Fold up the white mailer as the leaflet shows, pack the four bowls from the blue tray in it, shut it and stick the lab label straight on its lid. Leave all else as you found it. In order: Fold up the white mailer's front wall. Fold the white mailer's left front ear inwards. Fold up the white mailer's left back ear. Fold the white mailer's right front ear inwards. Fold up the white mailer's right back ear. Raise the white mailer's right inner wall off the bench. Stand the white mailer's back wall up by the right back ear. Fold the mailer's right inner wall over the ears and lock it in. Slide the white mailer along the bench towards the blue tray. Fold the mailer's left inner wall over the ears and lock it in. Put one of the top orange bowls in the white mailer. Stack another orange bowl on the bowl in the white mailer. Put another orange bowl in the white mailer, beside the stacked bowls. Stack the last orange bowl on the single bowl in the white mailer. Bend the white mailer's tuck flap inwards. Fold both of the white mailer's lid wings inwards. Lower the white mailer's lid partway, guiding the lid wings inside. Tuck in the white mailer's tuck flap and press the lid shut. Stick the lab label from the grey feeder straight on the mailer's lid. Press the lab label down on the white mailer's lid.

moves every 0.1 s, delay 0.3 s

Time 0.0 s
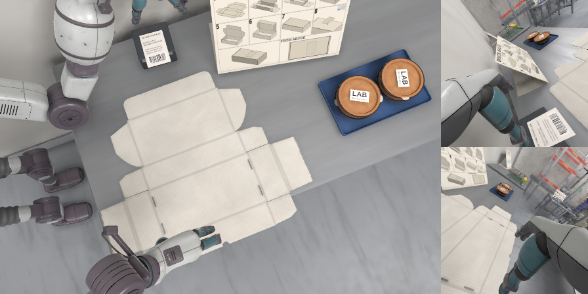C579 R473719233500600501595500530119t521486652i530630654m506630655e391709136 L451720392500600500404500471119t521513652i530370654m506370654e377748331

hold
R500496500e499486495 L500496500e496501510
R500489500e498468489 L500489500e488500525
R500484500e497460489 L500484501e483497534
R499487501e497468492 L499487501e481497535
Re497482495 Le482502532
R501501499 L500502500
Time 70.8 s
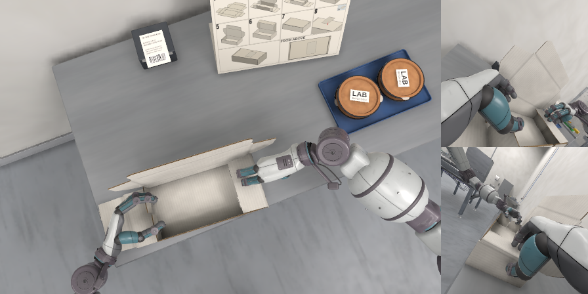C579 R521748275464593491410463478044t521526653i530590654m506590654e649712221 L448748250593518533530516406053t522479653i530405654m505404655e406739095

R497503501501500494500 Lt485508498
R500502502
Rm501500500 Lm497500500
hold
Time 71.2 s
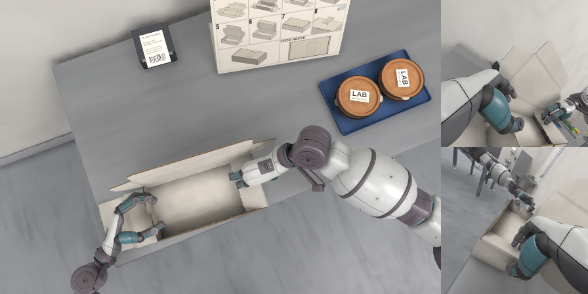C579 R519751275493600498404493474044t521526653i530590654m505590654e641703229 L448748250593518533530515406053t522479653i530405654m506405654e406739095

Rm501499500 Lt485508498
R499505501501500499500t500502500i500499500m500500501 Lt495499500i500502500m499503500
R499510500504499498500t500504500i500497500m500500501 Lt498494500i500506500m500506500
R499515500507498497500t500504500m500501500 L501515499499500498500t499490500i500509500m500509500
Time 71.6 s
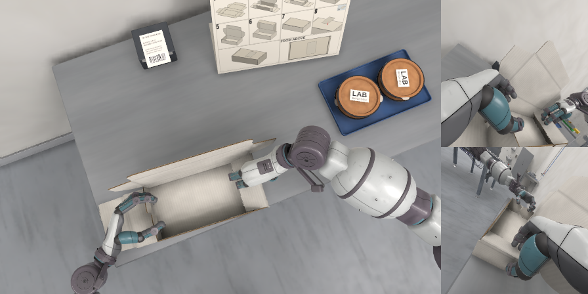C579 R520751275494600498404493474045t521526653i530590654m506591654e641703229 L448748250593518533530515406054t522479653i530405654m506405654e406739095

R499516500508498496500t500504500i500501500m500500499 Lt497488500i500510500m499512500
R499516499509498497500t500501500i500500501m500498499 L502505500499501500500t496489499i500511500m498513499
R501514499510498502500t500503500i500498500m500497500 L505486497497504503500t495489499i500511500m498513499
R504513500512499506500i500496500m500497500e521504489 L508471495496508509500t496497499i500505500m498512499
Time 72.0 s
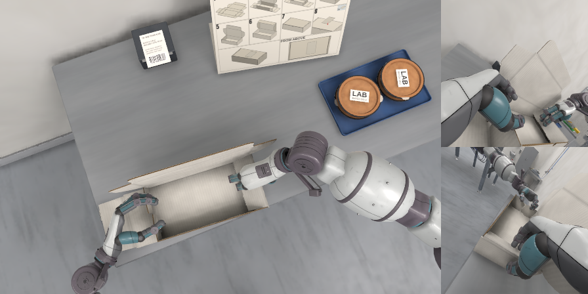C579 R520754275496600505404498472040t522529653i530588654m506591655e642703228 L448749250593519533530516406041t526472654i530412654m508408655e406739095

R506511499513499507500t500505499i500496499m500497500 L509470495496512517500t498499500i500504500m499505500
R506510498513499507500t500505499i500495499m500497499 L509479495495515524500t500498500m500503500
R505508498513499506500 L509486496494515526500i500502500
R503505499513499506500t501504500i500495500m500498500 L511487498493515527500t500496500
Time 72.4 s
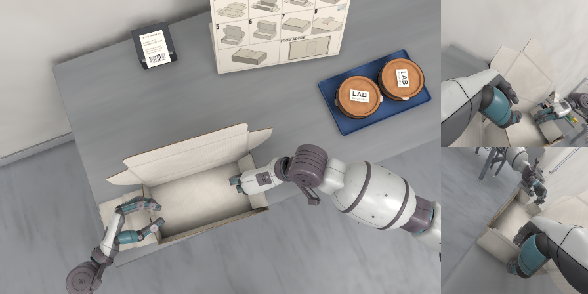C579 R521760275491597523405499470036t521531653i530587654m506588654e649705225 L451741248592533522518515403018t522462653i530423655m506424654e398726098

R503504499513500505500t501504499 L517488501494513527500t500494498i500505498m500502499
R504504499513500505500t501505499i500494499m500498500 L527488508495508526500t500501500i500501500m499500500e493466534
R504503499513499505500t501507499i500493499m500497500 L544491518497499522500t500501500m499500500
R503503499513499504500t501507499i500492499 L556492526500492518500t500495499i500502499m500501499
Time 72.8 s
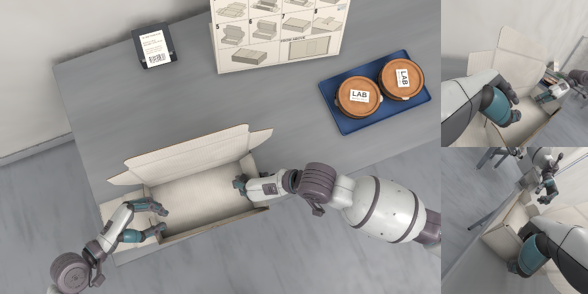C579 R521761275484591538405496468032t521533653i530585654m506585654e655707221 L455737246578562502495510401013t522459653i530425654m506425654e391712105

R503503500511500503500t501508498i500491498m500497499 L563494530501490516500t501488497i500507498m501504499
R503502500509501502500t501510498i500490498m500497499 L564494532502489516500i500506498m501503499
R503501500509501502500t501511498i500490498 L564495533502489516500t499506502i500495502m500498501
R502501500508500502500m500498500 L564496533502489517500t499509503i500494502e539503569
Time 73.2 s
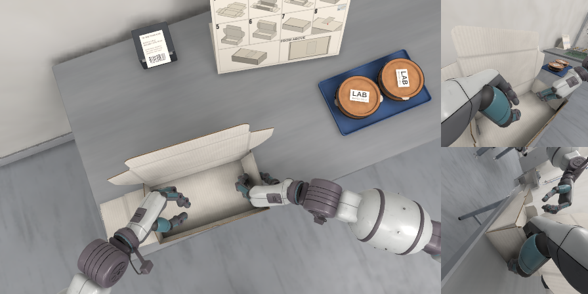C579 R522761275478580555406496467027t521536652i530584654m506582654e662709215 L476734256554584502498504400004t522453651i530430653m506427653e393702127

Rt502513497i500489497m500498500 L565497533502488517500e547501572
R501500500t502514497i499488497m500497500 L565502533502489515500e554502569
Rt502515496i499487496m500497499 L561516532501494509500e553509556
Ri499486496m500497499 L550523528501498504500e545512539
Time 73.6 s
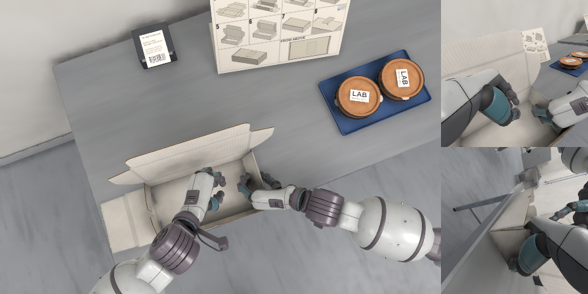C579 R523761276476574563405497468023t521537653i530582654m506579653e665711212 L498732269535593510511507401010t521457653i530427654m506426654e403703147

Rm500497499 L527518515
Rt503514496 L509506504
Ri500487497
hold
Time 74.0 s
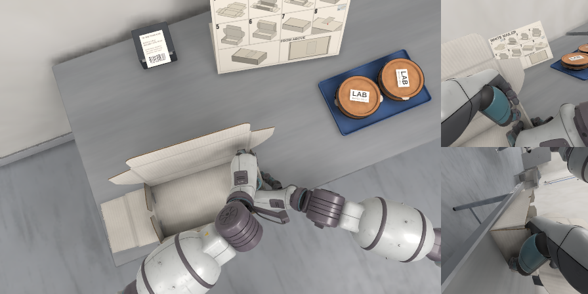C579 R524761276476574563405497468020t521539652i530581654m506577653e665711212 L521738282522596514518510402012t521458653i530426655m506425654e426706173

hold
hold
R501500500 L499502501
R501499499 L498502501
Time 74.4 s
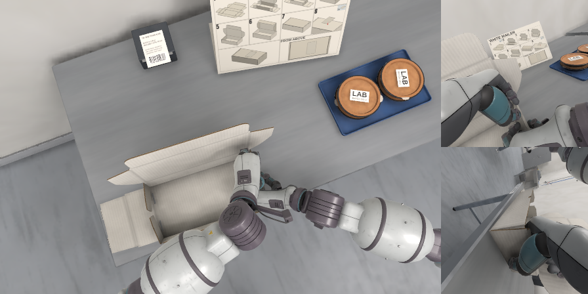C579 R523761275476574563405497467019t521539652i530580654m506577653e665711212 L521739282523596514518510402012t521458653i530426655m506425654e426706172

hold
hold
hold
hold
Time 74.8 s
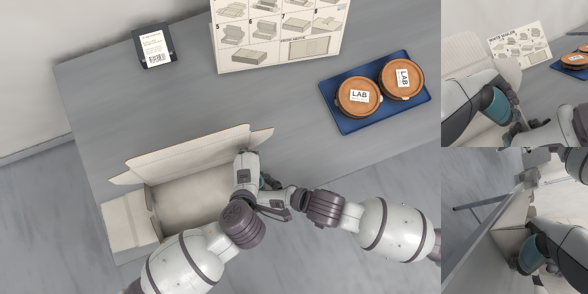C579 R524761275476574563405497467019t521539652i530580654m506577653e665710212 L520739282523596514518510402012t521458653i530426655m506425654e426706172

hold
hold
hold
hold
R499500499t503514496i499487496m500497500
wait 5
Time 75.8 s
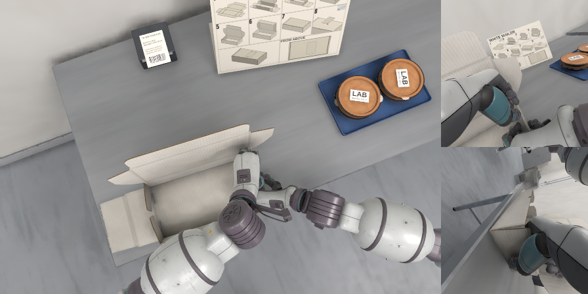C579 R523761275476574563405497467018t521539652i529579654m506576653e665711212 L520739282523596514518510402012t521458653i530426655m506425654e426706172

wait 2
L503507504500499500500
L505513508
L505514506
Rt504515496i500487496m500497499 L502510502
R501499500 L500509499
R502499500 L499511499
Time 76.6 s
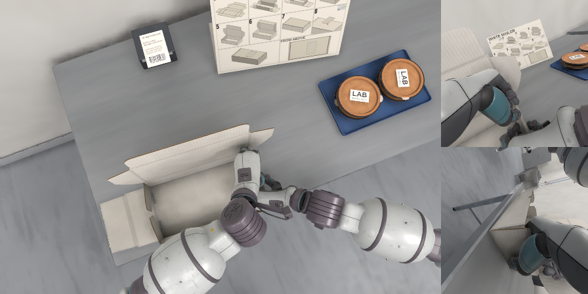C579 R523761275476574563405497467018t521539652i529579654m506576653e665711212 L522743284523596514519510402012t521458653i530426655m506425654e428708173

R503500500t503518495i500486496m500497499 L500514499
R503501500t503519494i500485495m500496498 L500516500t499503501
Rt503521493i499484495m500495498 L500516500t497504501
hold
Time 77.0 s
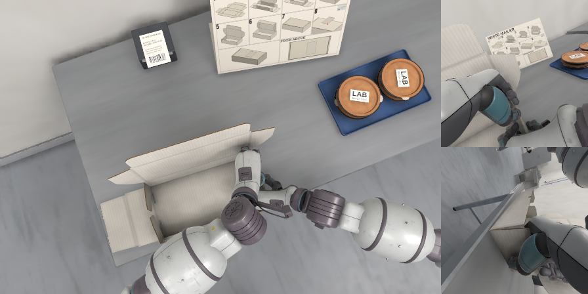C579 R524761275476574563405498467016t522541652i530578654m506575653e665710212 L521743284523596514518510402010t523456653i530426655m506425654e428709173

Rt504520493i499484494m501495498 Lt495506501
R500499499500500500500m501495498 Lt494507502
Lt493508502
hold
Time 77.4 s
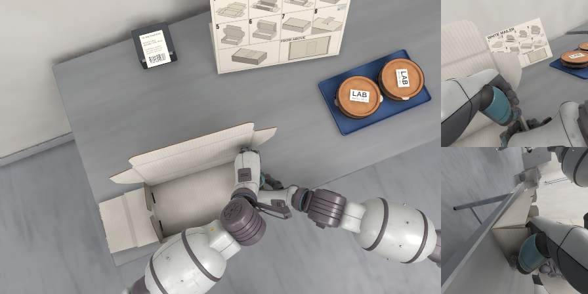C579 R525761276476574563405498468011t521543652i529575654m506573652e666710212 L522744283524596514518510402008t525455652i530426655m506425654e428710172

Lt493509502
R499499500 L501512501
R499499501 L501509502t493510502e501500501
R500498502 L501505502
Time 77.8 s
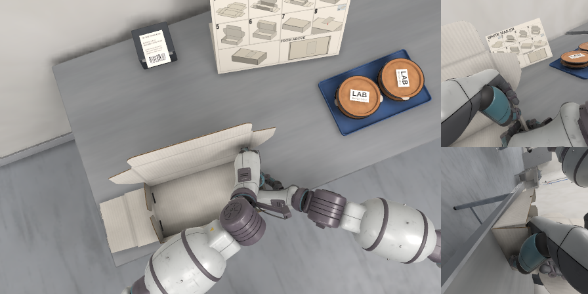C579 R525761276477573564405498468010t521544652i529574653m506573653e666710212 L522744283524596514518510402009t523455652i530426655m506425654e428710172

R500498503 L501503501t494510502
L501503499t495510502
L500503499t496509502
Lt498508502
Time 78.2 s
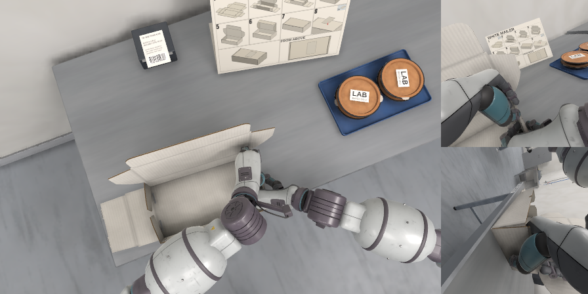C579 R525761276476574563405498467009t522545652i529574653m506573653e666710212 L522743284523596514519510402011t520458653i530426655m506425654e428708173

hold
Lt499506501
Rt503519494i500485495m500494498 Lt500505501
L501504499
R500497500 L502499499t501504500
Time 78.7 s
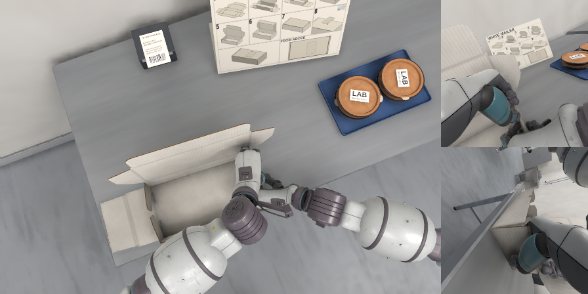C579 R525761276476574563405498467009t522545652i529574653m506573653e666710212 L522743284523596514519510402014t519461654i530426655m506425654e428708173

R500496500 L502495499
L502495500t501503500
Lt502500500
L500500500t502496499
Lt501495499
hold
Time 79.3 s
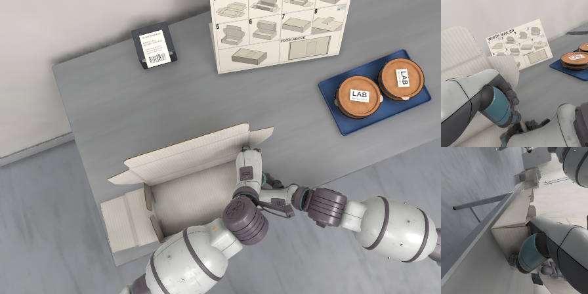C579 R525760276476574563405498467008t522545652i530574654m506573653e666710212 L522741284523596514518510402018t520464654i530426655m506425654e428708174

Lt500497500
hold
Lt500499500
L500499500
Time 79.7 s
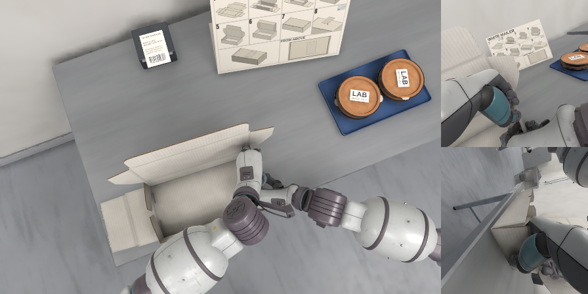C579 R525760276476574563405498468008t522545652i530574654m506573653e666710212 L522741284523596514519510402013t521460653i530426655m506425654e428708174

L499499499
R500500499
hold
hold
hold
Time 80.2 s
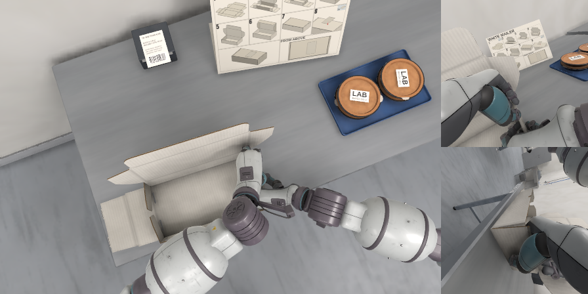C579 R525760276476574563405498468008t522545652i530574654m506573653e666710212 L522741284523596514519510402012t521458653i530426655m506425654e428708174

R500502500 L500506501
R500504500 L500512501
R501503500 L500513500
R501500501i500484495m500492497 L500510499
R501501501 L500513499e499502499
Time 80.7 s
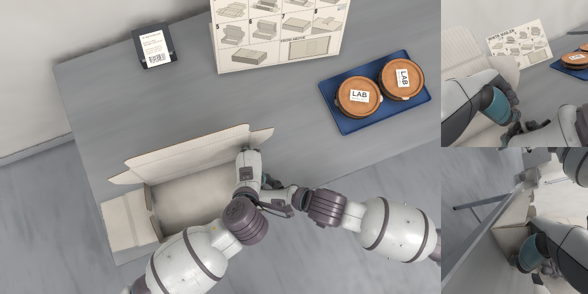C579 R525761276476574563405498468008t522545652i530574654m506573653e666710212 L522743284523596514519510402012t521458653i530426655m506425654e428708173

R501501501e501497501 L500515500e499503498
R502501502t504520493i499485494m500493497e502496501 L500517501t498504501
R502501502 L500520501
R502502502 L499522500t497505501
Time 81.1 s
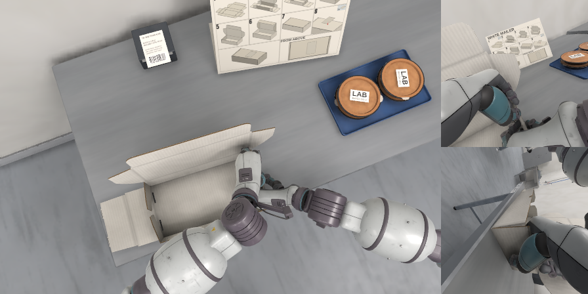C579 R525761276476574564405498468005t521546652i530571654m506571653e666710212 L522744283523596514518510402009t523455652i530426655m506425654e428709173

L499525500t495507502
L499527501t493509502
L499528502t491511503
L499528502t489513503
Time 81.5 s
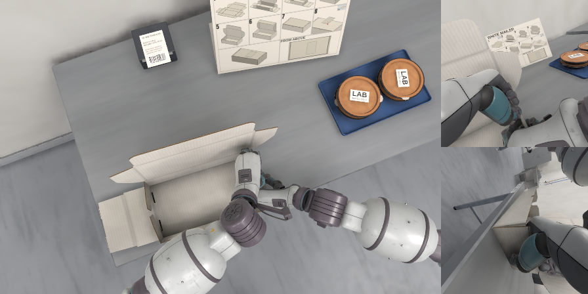C579 R525762276476573564405498468004t521547652i529571654m506571653e666709212 L522744282524596515518510402006t527453651i530426655m506425654e427710172

Lt487515504
Lt486516504
Lt484518504
Rt504517494i500487495 Lt483519504
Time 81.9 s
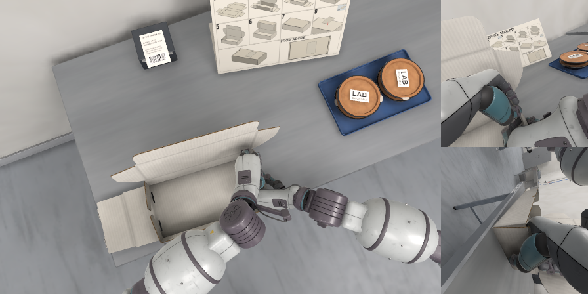C579 R526762276476573564405497468004t521547652i529571654m506570653e666709212 L522745282525596515518511402005t528451651i530426655m506425654e427710172

Rt504514496i500489496 Lt483521504
Rt504512497i500490497m500495498 Lt483522504
Rt504510498i500491497 Lt484523503
Rt504508498 Lt484524503
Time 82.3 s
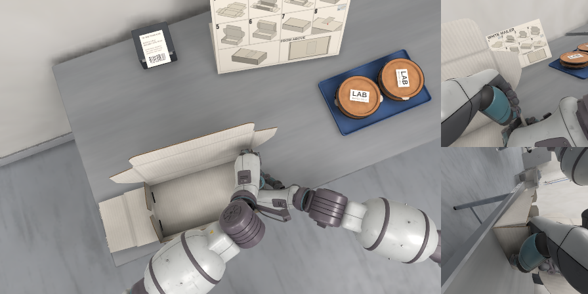C579 R525762276476573564405498468004t521547652i530571654m506571653e666709212 L522744282525596515518511402006t524452651i530426655m506425654e427710172

Ri499491497 Lt484525503
Rt503507498i499492497m501495497 Lt484526503
Lt485527503
Rt503506498 Lt485528502
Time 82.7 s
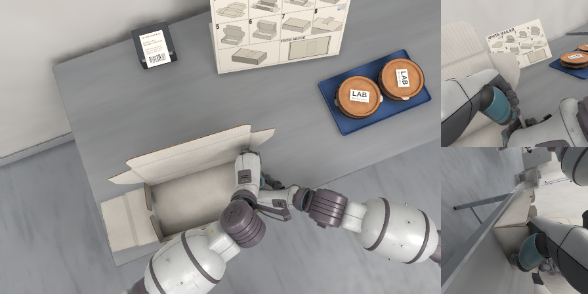C579 R525761276476573564405498467005t521547653i530572654m505572654e666709212 L522744282525596515518510402007t522453652i530426655m506425654e427710172

Ri500492497 Lt485528502
Rt503505498i500493497 Lt485529502
Rt503504499i500494498m500495498 L499531500t485530502
R501502504t502503499i500495498m500496498 L499533500
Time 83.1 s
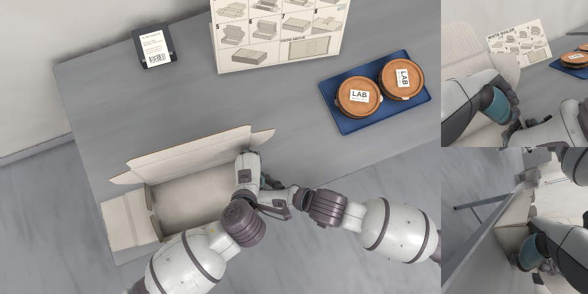C579 R525762276476573564405498467005t521547652i530572654m506572653e666709212 L522744283524596515518510402008t521454652i530426655m506425654e427710172

L498534499t485530502
Rt502502500i500496499m500497499 L498535499t485531502
hold
Lt485532503
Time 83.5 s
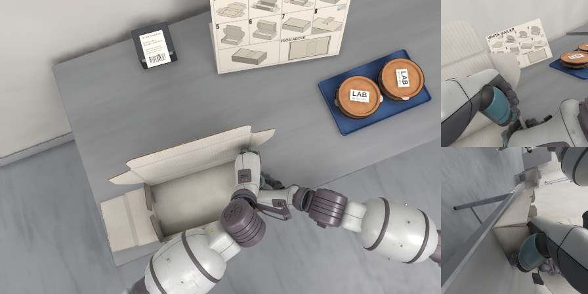C579 R525762276476573564405498467006t521546652i530572654m506572654e666709212 L522744283524596515519511402008t522454652i530426655m506425654e427710172

Rt501502499 Lt484533503
R501503505 Lt484534503
Rt501505499i499494498m500496498
R501504504t502512496i499489496m500493497
Rt503520492i499484493m500490495 L499535500t484535502
R501505504i500484493
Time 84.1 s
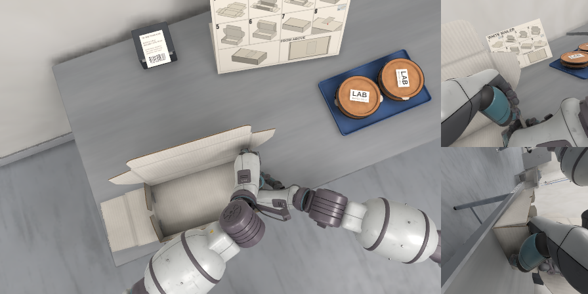C579 R525762276476573564406498467006t522546652i530572654m506573654e666709212 L522744283525596515519511402008t523454652i530426655m506425654e427710172

R501505504t503520493i500483494
R501505504i500484494
Rm501490496 Lt483534502
L500535500
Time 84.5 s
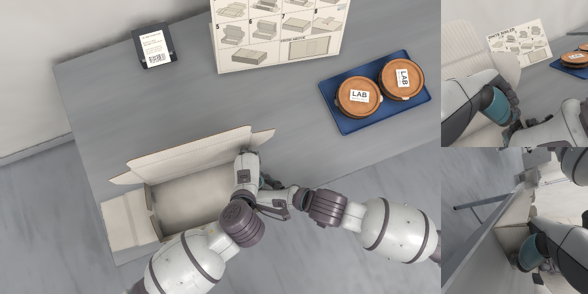C579 R525762276476573564406497467004t521547652i530571654m505572653e666710212 L521744283525596515519511402009t523455651i530426655m506425654e427710172

hold
Rt502514495i499489496m500493497
R501504504t501504499i500497499m500498499 L499535500t483533503
R500503504t500499500i500501500m500501500 L499536500t483532503
R500501504
R499501503t500499500m500501500 L500537500t483531503
R499501503i500500499
Rt500497500i500503500m500503500
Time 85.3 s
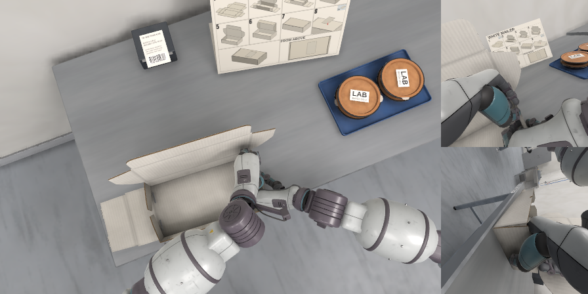C579 R525762276476573564405498467007t521546653i530573654m506573654e666710212 L522745283525596515519511402009t523455651i530426655m506425654e427711172

Rt500491500i500508500m500507500 Lt484530503
Rt500491500
Ri500504500
Lt485529504
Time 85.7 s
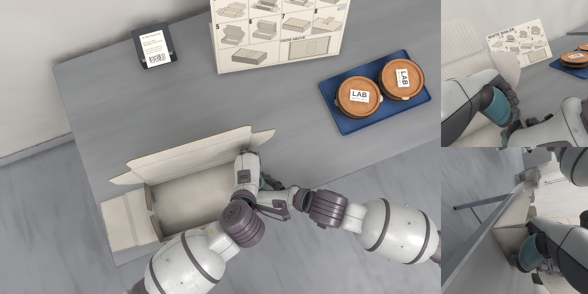C579 R525761276476573564405498468010t521544653i530574654m506574654e666710212 L522745283525596515519511402008t522454651i530426655m506425654e427711172

hold
Lt486529504
R499505505 L499535501
R499506507
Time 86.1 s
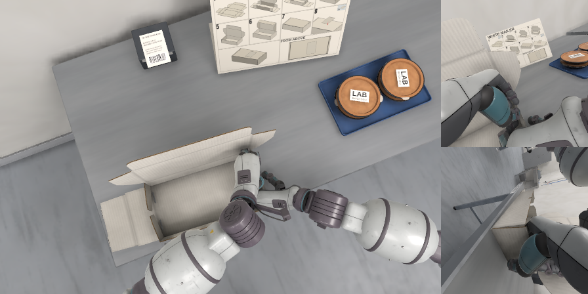C579 R525761276476573564405498468025t521535653i530580654m506581654e666709212 L522745282524596515518511402007t522454651i530426655m506425654e427711172

R499507507
R499506506 Lt487530503
hold
Lt487530504
hold
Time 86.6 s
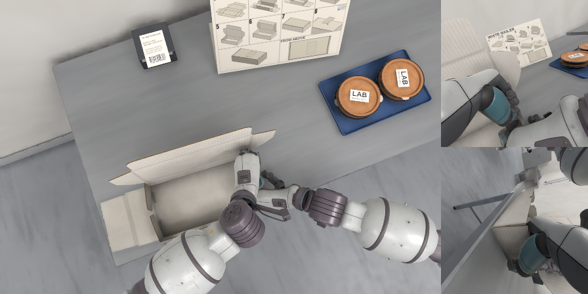C579 R525762276476573564405498468025t521535653i530581654m506581654e666710212 L522745282524596515518511402008t522454651i530426655m506425654e427711172

L500533501t487533503i500496500m500496500
R500503504t500503500i500497500m500496500 L500516499t488538502i500492500m500493500e500502499
R500502503 L499492497499501502500t488544501i500490500m500490500e496490501
R499500502t500503500i500496500m500496500 L489475489499505504500t489548500i500489500m500489500e485481496
Rt500503500i500496500m500496500 L477464480500510505500t501512500i500491500m500489501e472474487
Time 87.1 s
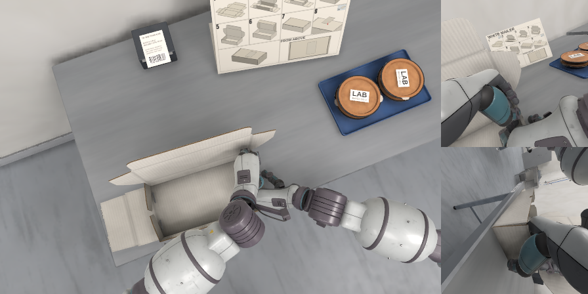C579 R525762277476573564405498468025t521535653i530580654m506580654e666710212 L521745282524596515519510402010t523454651i530424654m506423654e427711172

Ri500496500m500496500 L464468469499515506500t503502500i500495500e462472476
R501500501t500502500i500496500m500495500 L456479465498518507500t502497500m500498500e458473467
R504502507t500503500i500496500m500495500 L452487469498519507500t504488500m500501500e459476462
R509503516i500496500m500495500 L451491473498519507500t504486500e463478461
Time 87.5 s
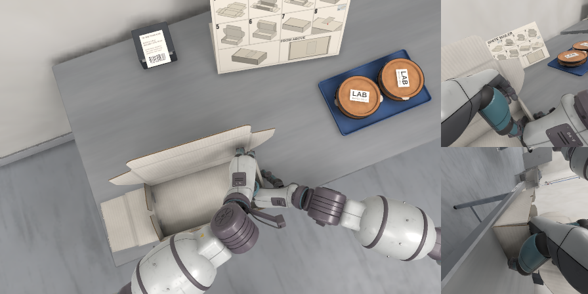C579 R525761277476573564405498467015t522540653i530575654m506574654e666710212 L513733275519598511505510401060t517491654i530410655m506409655e417701167

R513502521t500503501i500495500m500501500 L448496480501519505500t503489499e466484458
R513502520t500498501i500495500 L444503487504519502500e469492454
R512502520500499500500t500499500i500499500m500499500 L440508493506519500500e473497454
R512502521t500505498i500497498m500496499 L439508496506518500500t500499500e478497459
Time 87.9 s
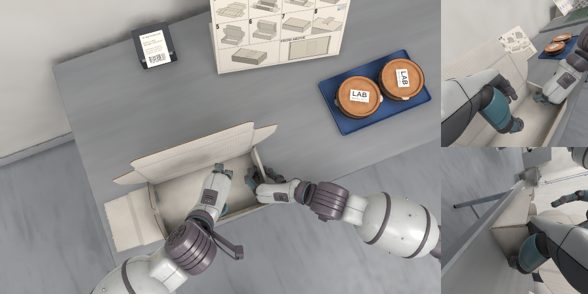C579 R528761283476573564405498467009t522542653i530570655m505571655e667707213 L492729263511599506478509403046t521477654i530410655m506410655e401692151

R512502521t501513496i499493497m501494498 L439510497506517500500e483499464
R512501521t502518494i499490496m501493497 L440509497506517500500
R512501521500499500500t502516495 L440509497507518500500
R512501520 L442509497507517500500
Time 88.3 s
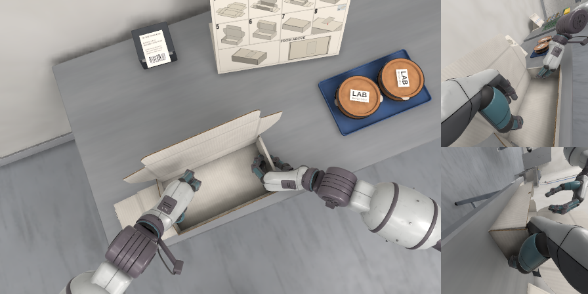C579 R532762290475573563406497467007t521542653i530569654m505570654e667705213 L470732261512599511455516412044t521474653i530410655m506410655e393691137

R512501520 L460507499504512499500
R512501520499500499500 L483504500
R509501514 L499501501500501500500
R505501506500500500500
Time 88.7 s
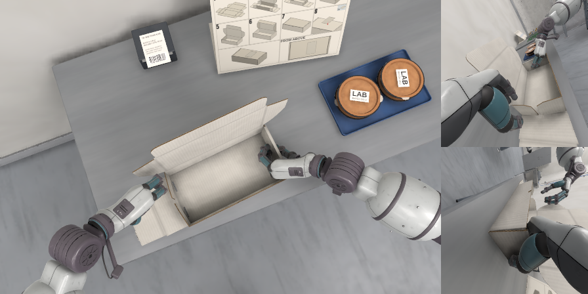C579 R538762300475573563406497465005t521543653i529568654m506570654e667704214 L445735260516597518435524428043t521474653i530410655m506410655e389694125

hold
hold
hold
L500501500
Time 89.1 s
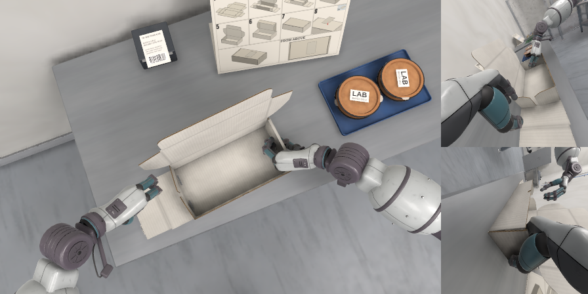C579 R540762303474574563406497465005t521544653i529568654m506570654e666705214 L445735260517597518434525429043t521474653i530410655m506410655e390695125

hold
R500499498 L500501500
R500498497 L500502500
hold
hold
